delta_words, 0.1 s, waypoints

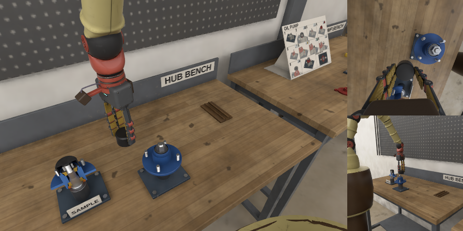R -157 421 453, -1 100 1, 72 1 -70, 54. Base. Camera 595, -1 62 79, 100 2 0

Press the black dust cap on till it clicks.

R right 86 up 36 near 24 tipnear 1 close 11 B500500500
